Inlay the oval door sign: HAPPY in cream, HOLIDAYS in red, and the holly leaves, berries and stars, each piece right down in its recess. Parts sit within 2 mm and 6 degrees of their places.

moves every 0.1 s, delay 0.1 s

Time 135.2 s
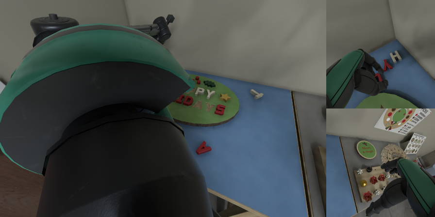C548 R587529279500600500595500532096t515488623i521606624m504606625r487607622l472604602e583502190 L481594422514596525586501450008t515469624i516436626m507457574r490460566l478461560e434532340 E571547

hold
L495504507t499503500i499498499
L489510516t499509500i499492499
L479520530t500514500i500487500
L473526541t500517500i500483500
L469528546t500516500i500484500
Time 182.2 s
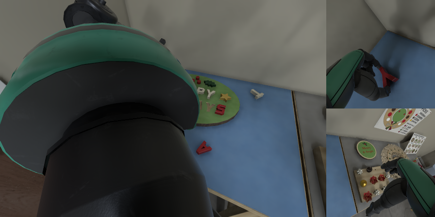C548 R587529279500600500595500532096t515488623i521606624m504606625r487607622l472604602e583502190 L462621436499600500569501428030t515485624i515424625m506457571r490460564l479461557e453526351 E571547

L500478499500501500500m500500497l500500498
L503471496500506500500m500500497r500500497l500500498
L507471491500513500500
L515477485500524500500m500500497r500499497l500499498
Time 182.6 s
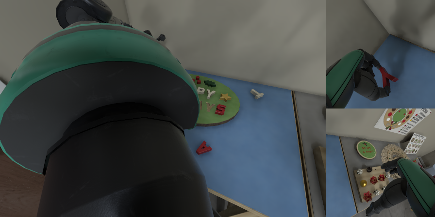C548 R587529279500600500595500532096t515488623i521606624m504606625r487607622l472604602e583502190 L462614435499600500567501426029t515485624i515424625m506457568r490460560l479461554e450521349 E571547

L521484479500533500500
L524491476500538500500e480478481
L524495475500539500500m500499498r500499499l500499499
L524497475500540500500
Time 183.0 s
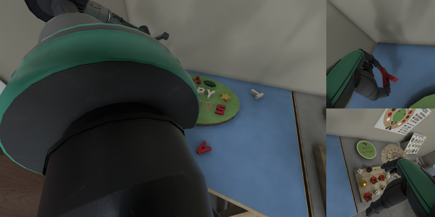C548 R587529279500600500595500532096t515488623i521606624m504606625r487607622l472604602e583502190 L469607428498600500532501405029t515485624i515424625m506457565r490459558l478460552e443511342 E571547

L523498476500539499500
L521497479500534499500m500499499r500499499l500499499
L517498482500529499500
L515498484500526500500e500493496
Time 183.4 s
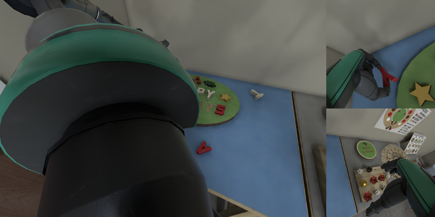C548 R587529279500600500595500532096t515488623i521606624m504606625r487607622l472604602e583502190 L479606419499600501480501402030t515485624i515424625m506456563r490459557l478459551e439505337 E571547

L514498485500525500500r499499499e485509492
L515498485500525500500
L516500483500526499500
L519500481500531500500
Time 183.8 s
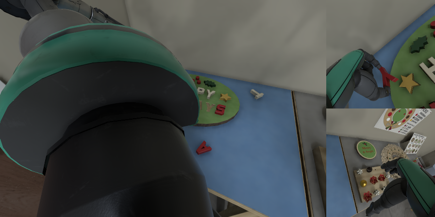C548 R587529279500600500595500532096t515488623i521606624m504606625r487607622l472604602e583502190 L485605412499600501447501415030t515485624i515424625m506455563r490457556l478458551e435507334 E571547

L522500478500536500500
L524499476500540500500
L524500475500540500500
L524500476500540500500
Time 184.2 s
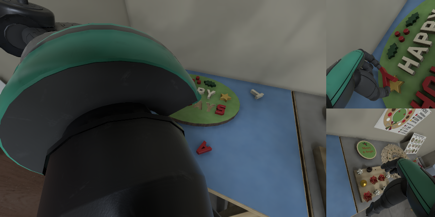C548 R587529279500600500595500532096t515488623i521606624m504606625r487607622l472604602e583502190 L493605404500600501414501448030t515485624i515424625m506455563r489457556l478458551e426524331 E571547

L524500476500540500500
L524500476500540500500
L524501476500540501500
L524500476500540501500
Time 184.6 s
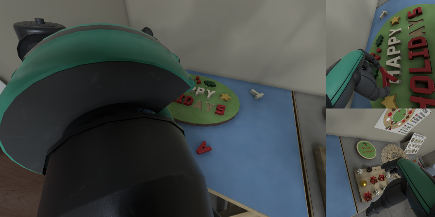C548 R587529279500600500595500532096t515488623i521606624m504606625r487607622l472604602e583502190 L503605394501600501400501501030t515485624i515424625m506455563r489457556l478458551e429533335 E571547

L524500476500540501500
L524500476500539501500
L524501476500539501500
L524501476500539501500
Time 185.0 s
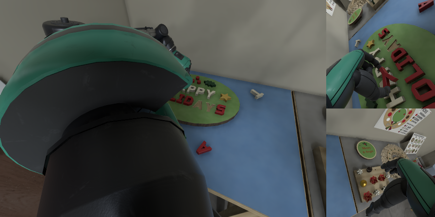C548 R587529279500600500595500532096t515488623i521606624m504606625r487607622l472604602e583502190 L513605384501600501416500554030t515485624i515424625m506455563r489457556l478458551e438535343 E571547

L524501475500539501500
L524502476500539501500
L524502476500539501500
L525503476500539501500
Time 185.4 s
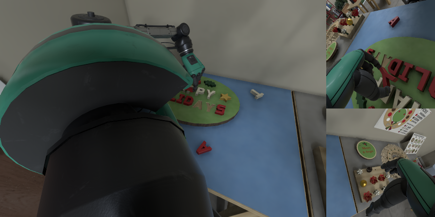C548 R587529279500600500595500532096t515488623i521606624m504606625r487607622l472604602e583502190 L523605375500600500456500590030t515485624i515424625m506455563r489457556l478458551e452535351 E571547

L525503475500539501500
L524503475500539500500
L524502475500539501500
L523502476500538501500
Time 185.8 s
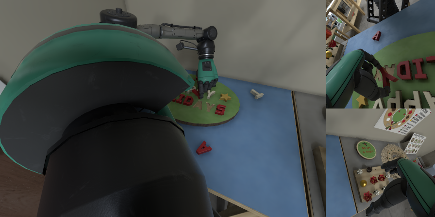C548 R587529279500600500595500532096t515488623i521606624m504606625r487607622l472604602e583502190 L533607365500600500510500599030t515485624i515424625m506455563r489457556l478458551e468535355 E571547

L523503477500536501500e539499502
L517505482500528500500e532498501
L512506488500519500500
L505510494500510500500
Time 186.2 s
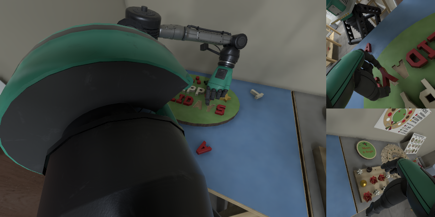C548 R587529279500600500595500532096t515488623i521606624m504606625r487607622l472604602e583502190 L541608356499600500556500583030t515485624i515424625m506455563r489457556l478458551e483535357 E571547

L502511498
L500509500
hold
hold
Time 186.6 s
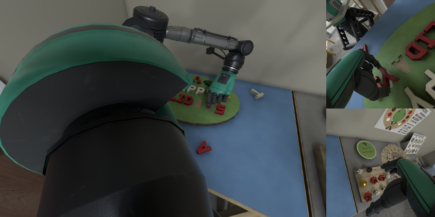C548 R587528279500600500595500532096t515488623i521606624m504606625r487607622l472604602e583502190 L543612355499600500563501578030t515485624i515424625m506455563r489457556l478458551e487536356 E571547

hold
L500503498501497501500
L501506497501495502500
L501508498500496502500
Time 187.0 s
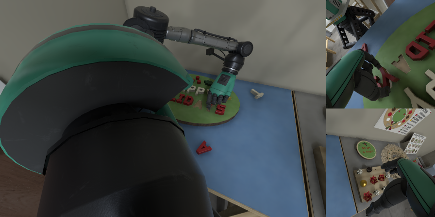C548 R587528279500600500595500532096t515488623i521606624m504606625r487607622l472604602e583502190 L543613354498600501561501579030t515485624i515424625m506455563r489457556l478458551e487536356 E571547

L501507499
L500508500
L499507500
L499505500
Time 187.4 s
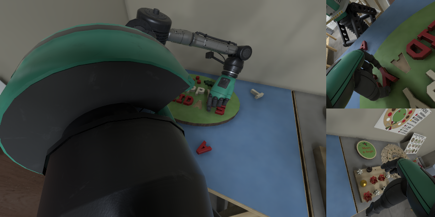C548 R587529279500600500595500532096t515488623i521606624m504606625r487607622l472604602e583502190 L543616354497600500559502581030t515484624i515424625m506455563r489457556l478458551e488537356 E571547

L500502500
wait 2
Lt500493499i501507499
Lt500501500i500501500
L500501500i500499500
Lt500502500i500498500
Lt500502500i500498500
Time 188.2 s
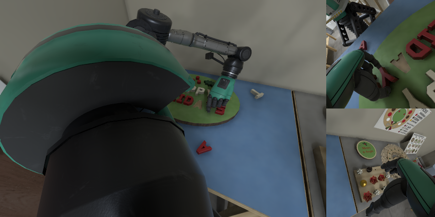C548 R587528279500600500595500532096t515488623i521606624m504606625r487607622l472604602e583502190 L543616354497600500559501581032t515486624i515423625m506455563r489457556l478458551e488537356 E571547

Lt500503500i500497500
Lt500506500i500493500m500501504r500500503l501501503
Lt500507500i500493500m500501506r500501504l500501503
Li500494500m500500506r501502507l501502506
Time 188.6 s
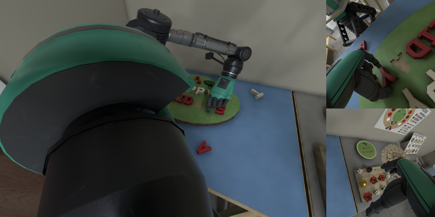C548 R587528279500600500595500532096t515488623i521606624m504606625r487607622l472604602e583502190 L543617354497600500559501581037t515489624i515418625m506456565r489458557l478459552e488537356 E571547

Li500497500m500500506l500501503
L500495500t500503501m500500505r500499503l500500503
L500485500i500501500m500501504r500500502l500500502
L498478495500501500500t500498500i500501500r500501503l501501503
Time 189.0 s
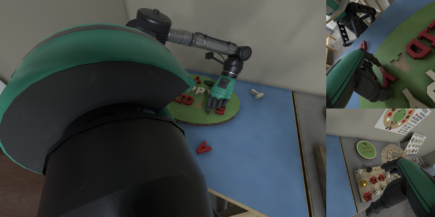C548 R587528279500600500595500532096t515488623i521606624m504606625r487607622l472604602e583502190 L543615354497600501559501580044t515494624i515414625m506456572r490459563l478460557e488537356 E571547

L494477485500503500500t500491500i500506500r500501502l501501501
L488482468500507500500t500500499i500502500m500500501r500500502l501501501
L482489450500511500500t500501500l500500501
L478495438500514499500t500501500
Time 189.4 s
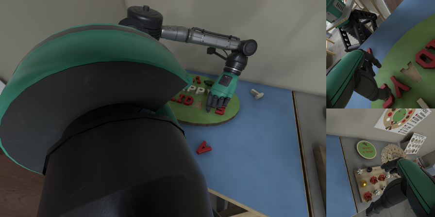C548 R587528279500600500595500532096t515488623i521606624m504606625r487607622l472604602e583502190 L540607345498600501565501576038t515490624i515418625m506457574r490460566l479461559e483535356 E571547

L476499434499515499500
L476501435499515500500e498499500
L477503437499514500500e507499500
L481507446499512500500
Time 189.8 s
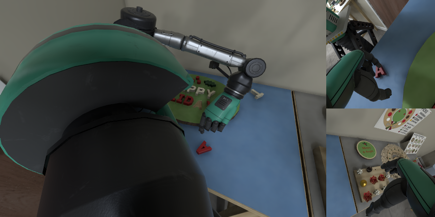C548 R587529279500600500595500532096t515488623i521606624m504606625r487607622l472604602e583502190 L531607319499600502579500561038t515490624i515417625m506457574r490459566l478461560e479536357 E571547

L486512461498508500500
L492515478498505500500
L497516491
L499512498
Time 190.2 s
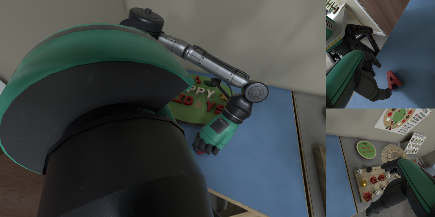C548 R587529279500600500595500532096t515488623i521606624m504606625r487607622l472604602e583502190 L526612305500600501585500553038t515490624i515417625m506457574r490459566l478461560e483537357 E571547

L500506500
hold
hold
hold
hold
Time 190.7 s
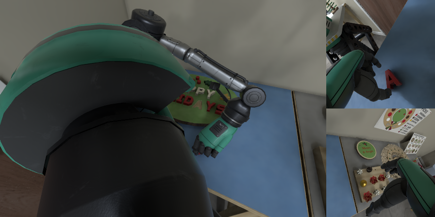C548 R587529279500600500595500532096t515488623i521606624m504606625r487607622l472604602e583502190 L526614305500600500585500553038t515490624i515417625m506457574r490459566l478461560e484538356 E571547

L497503503t500502500i500497500
L495507505
L496511504i500498500
L498511502
L500510500
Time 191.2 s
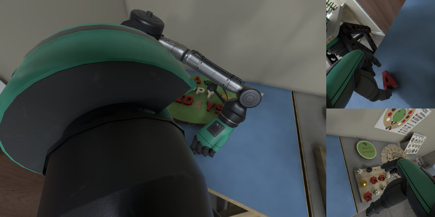C548 R587529279500600500595500532096t515488623i521606624m504606625r487607622l472604602e583502190 L524617307500600500585500553041t515492624i515414625m506457574r490459566l478461560e483538356 E571547

L500507500
L500504500
hold
hold
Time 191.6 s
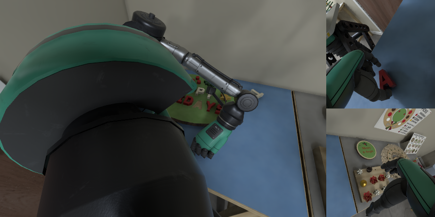C548 R587529279500600500595500532096t515488623i521606624m504606625r487607622l472604602e583502190 L524620307499600500585500553041t515492624i515414625m506457574r490459566l478461560e484539356 E571547

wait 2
Lt500498500i500503500
Lt500495500i500505500
hold
Lt500496500i500505500
Lt500497500i500505500
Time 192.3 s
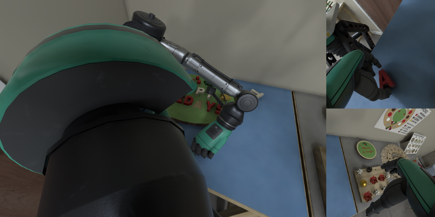C548 R587529279500600500595500532096t515488623i521606624m504606625r487607622l472604602e583502190 L524620307500600500585500553036t515488625i515418625m506457574r490459566l478461560e484539356 E571547

Lt500497500i500505500
Lt500497500i500505500
Lt500496500i500505500
Lt500496500i500505500
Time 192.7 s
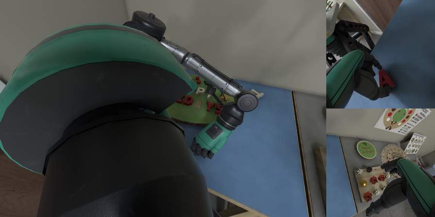C548 R587529279500600500595500532096t515488623i521606624m504606625r487607622l472604602e583502190 L524620307500600500585500553029t515485624i515424625m506457574r490459566l478461560e484539356 E571547

Lt500496500i500505500
Lt500496500i500505500
Lt500495500i500501500
Lt500496499i500505499m500500499r500500499
Lt500491498i501510498m500500497r500500497l501500498
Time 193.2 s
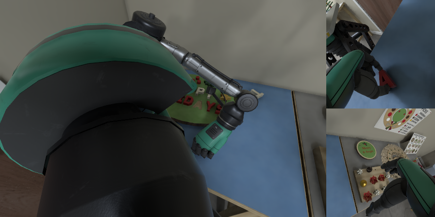C548 R587529279500600500595500532096t515488623i521606624m504606625r487607622l472604602e583502190 L524620307500600500585500553023t515481625i515428626m506457574r490459566l478461560e484539356 E571547

L500498500t501488497i502515496
L500489500m500500497r500500497l501500497
L500479500500499500500t501486498i502514497m500500497r500500497
L500472502500494500500i501513497m500500497r500500497l501500497
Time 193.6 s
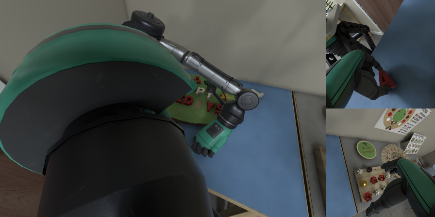C548 R587529279500600500595500532096t515488623i521606624m504606625r487607622l472604602e583502190 L524617307500600500585500553022t515481624i515431625m506457571r490459563l479461557e483539356 E571547

L500472506500488500500m500500497r500500497
L501479512500477500500
L502488517499467500500i502513497m500500497r500500497l500500498
L502495520499462500500
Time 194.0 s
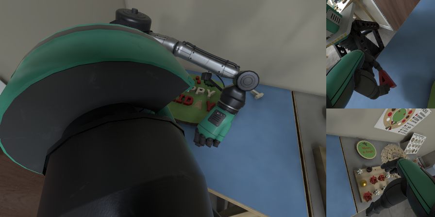C548 R587529279500600500595500532096t515488623i521606624m504606625r487607622l472604602e583502190 L525608310500600500571500571022t515480624i514430625m507456567r490460560l480461555e475536356 E571547

L502497521500461500500m500500497r500499497l500500498
L502497520500461500500
L502497519500461499500
Re500500501 L502497520500462499500m500499498r499499499l500499499e462500485
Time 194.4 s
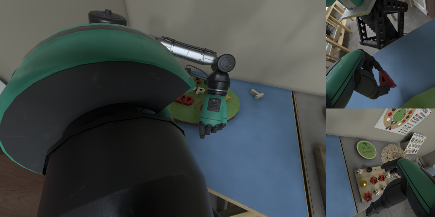C548 R587529279500600500595500532096t515488623i521606624m504606625r487607622l472604602e583502190 L526606318500600500524500597022t515480624i515430625m507456564r491459557l479461552e459535353 E571547

L502497520500462499500e464502484
L503497520500461499500e466502482
L502498519500461500500m500499500r500498499l500499499
L502498520500461500500
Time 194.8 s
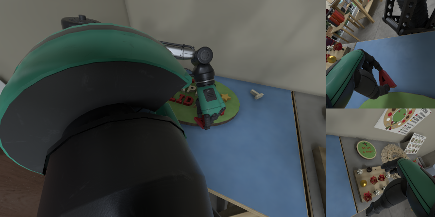C548 R587529279500600500595500532096t515488623i521606624m504606625r487607622l472604602e583502190 L527606326501600500470500595022t515480624i515430625m507455563r490458556l479460552e445535347 E571547

L502497520500462499500
L502498519500462499500
L502499519500462500500e479497482
L502500519500461500500e482497483
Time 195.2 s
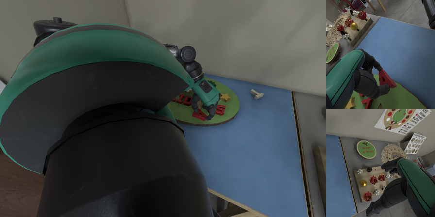C548 R587529279500600500595500532096t515488623i521606624m504606625r487607622l472604602e583502190 L528605334500600500425500566023t515480624i515430625m507455563r490457556l478459551e434534339 E571547

L502501520500461500500
L502501520501461499500
L502502519501462500500e492489492
L502502519500462500500e496494495
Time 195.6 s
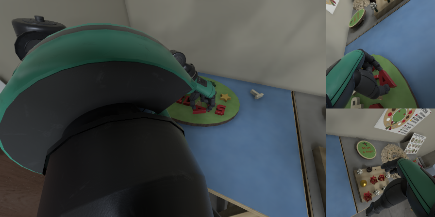C548 R587529279500600500595500532096t515488623i521606624m504606625r487607622l472604602e583502190 L529606343500600501402500517023t515480624i515430625m507455563r490457556l478459551e428531334 E571547

L503503519500461500500e498502498
L503503519500461500500e499510500
L503502519500461500500e502516503
L503501520500461500500e507519507
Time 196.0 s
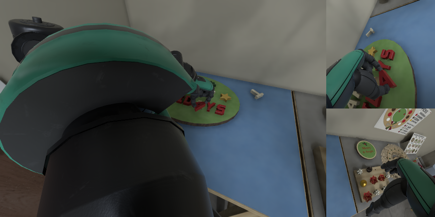C548 R587529279500600500595500532096t515488623i521606624m504606625r487607622l472604602e583502190 L530607350500600500407500464023t515480624i515430625m507455563r490457556l478459551e427531332 E571547

L503501520501461500500e512517512
L503502520501462501500e518515517
L502502518501465501500
L501505514501473501500
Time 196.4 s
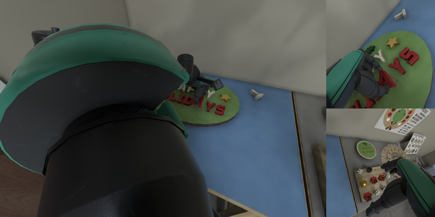C548 R587529279500600500595500532096t515488623i521606624m504606625r487607622l472604602e583502190 L531607358500600500437500422023t515480624i515430625m507455563r490457556l478459551e431538336 E571547

L501507510501482501500
L501510505500491501500
L500511501
L499508500
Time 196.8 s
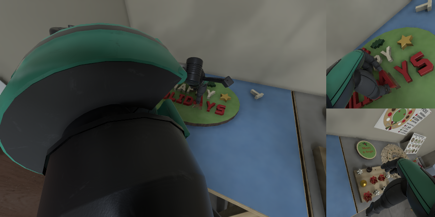C548 R587529279500600500595500532096t515488623i521606624m504606625r487607622l472604602e583502190 L531611361499600500456499410023t515480624i515430625m507455563r490457556l478459551e437539342 E571547

hold
L500500499
hold
hold
L500503500
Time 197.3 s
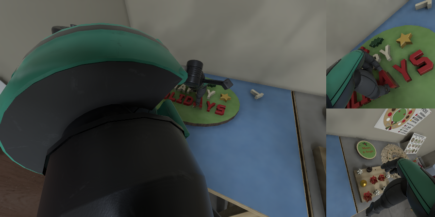C548 R587529279500600500595500532096t515488623i521606624m504606625r487607622l472604602e583502190 L531612361499600500456500410023t515480624i515430625m507455563r490457556l478459551e438539342 E571547

L501506501500499501500
L501507501
L501506500
L500507500
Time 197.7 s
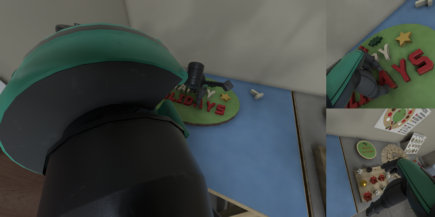C548 R587529279500600500595500532096t515488623i521606624m504606625r487607622l472604602e583502190 L531614362498600500457499410023t515480624i515430625m507455563r490457556l478459551e440538344 E571547

L499507500
L499505500
hold
hold
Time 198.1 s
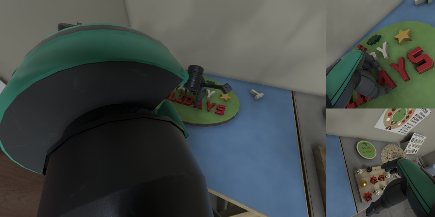C548 R587529279500600500595500532096t515488623i521606624m504606625r487607622l472604602e583502190 L531616362498600500457499410023t515480624i515430625m507455563r490457556l478459551e441538344 E571547

Lt500493499i501507499
Lt500501500i500501500
Li500499500
Lt500501500i500498500
Lt500502500i500498500
Lt500502500i500497500
Lt500508500i500489500m500501504r500502504l500500503
Li500487500m500502507r500501503l500501503
Lt501504500i501488500m500502507r500502507l501502506
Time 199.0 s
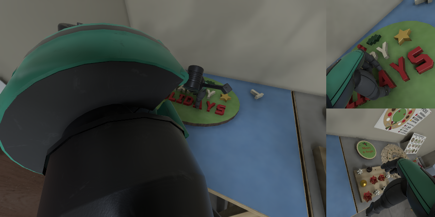C548 R587529279500600500595500532096t515488623i521606624m504606625r487607622l472604602e583502190 L531617362498600500457499410030t514485625i515425625m507455564r490457556l478459551e441538344 E571547

Lm500500506r500501504l500501504
L500494500i500501500m500500505r500500504l500500503
L500484500t500499500i500504500r500500502l500500502
L499477503r500500502
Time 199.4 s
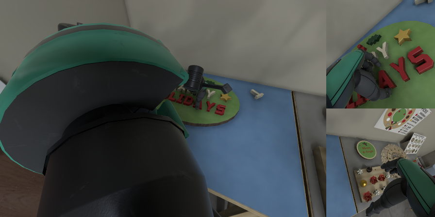C548 R587529279500600500595500532096t515488623i521606624m504606625r487607622l472604602e583502190 L531616362498600500457499410039t515489625i515414625m507457572r490459563l478460557e440538344 E571547

L496478509i500502500r500500502l501500502e488503491
L492477520r500500502e486505490
L488473533499500500500r500501501
L485467543r500501501
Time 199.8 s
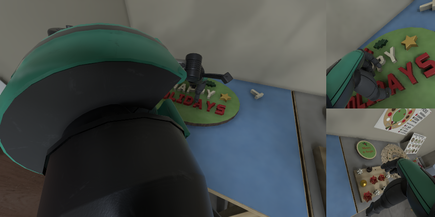C548 R587529279500600500595500532096t515488623i521606624m504606625r487607622l472604602e583502190 L530607365498600500457499410036t515488625i515418625m507457574r490459565l479461559e436539341 E571547

L483464546
L484463544e492503493
L485465542
L487471535
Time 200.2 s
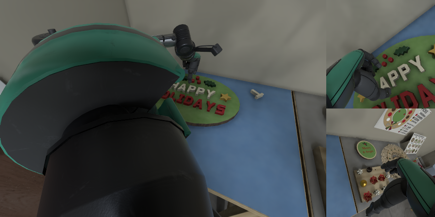C548 R587529279500600500595500532096t515488623i521606624m504606625r487607622l472604602e583502190 L524593383498600499457498410036t515488625i515418625m507457574r490460566l479460559e431539337 E571547

L490479525
L495487514
L498494506
hold
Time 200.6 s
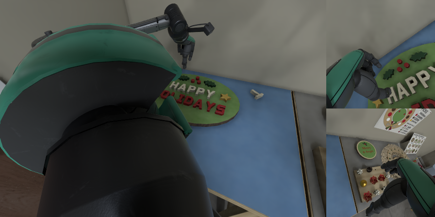C548 R587529279500600500595500532096t515488623i521606624m504606625r487607622l472604602e583502190 L520584394498600499457498410036t515488625i515418625m507457574r490460566l479460559e431539337 E571547

hold
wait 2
L500501500
hold
hold
